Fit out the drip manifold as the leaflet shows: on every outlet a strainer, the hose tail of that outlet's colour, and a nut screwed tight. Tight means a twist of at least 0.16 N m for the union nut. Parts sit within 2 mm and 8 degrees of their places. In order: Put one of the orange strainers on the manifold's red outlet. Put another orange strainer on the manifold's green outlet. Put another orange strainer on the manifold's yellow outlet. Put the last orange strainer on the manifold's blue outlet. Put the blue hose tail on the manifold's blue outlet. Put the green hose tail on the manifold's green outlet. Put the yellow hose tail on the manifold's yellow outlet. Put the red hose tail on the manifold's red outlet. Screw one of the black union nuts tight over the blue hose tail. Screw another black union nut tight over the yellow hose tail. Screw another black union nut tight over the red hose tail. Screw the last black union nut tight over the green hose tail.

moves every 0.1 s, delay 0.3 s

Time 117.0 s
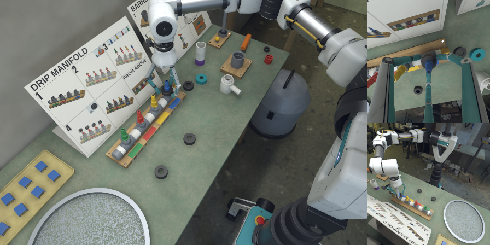C555 R487687416500600500598500520048t500470699i526515700m473515700e572611440

R501499499500428500500
R500499499500428500500
R500498499500428500500
R500498498500441500500
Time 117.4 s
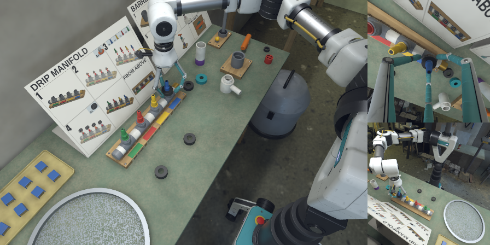C555 R487687416500600500542500591048t500470699i526515700m473515700e572611440

R500499498500463500500
hold
hold
hold
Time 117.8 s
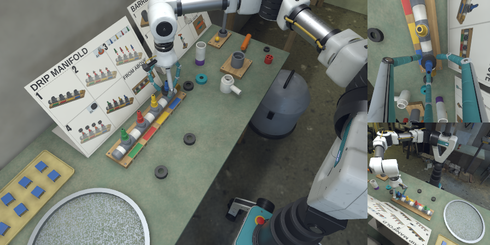C555 R487687416500600500471500596048t500470699i526515700m473515700e572612440

hold
R501498499500501500500t500502501i497498500m504499500
R501498499500503500500t500504501i496497500m505497500
R501498499500505500500t500505500i496497500m505497500e500498500
R500499498500509500500t500506500i496497500m505497500e500498500
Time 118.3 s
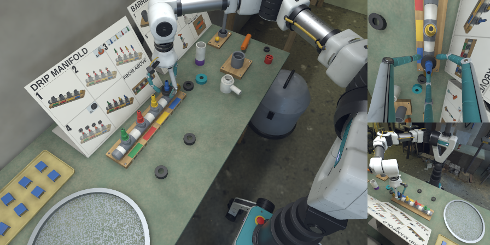C555 R487687416500600500450500587048t500470699i526515700m473515700e572612440

R500499498500518500500t500506500i499500500m501500500
R500499498500530500500t500504499i495498499m506496498
R500499499500547500500t500508497i488494496m513491495
R500499499500562500500t500512496i481490494m519487493
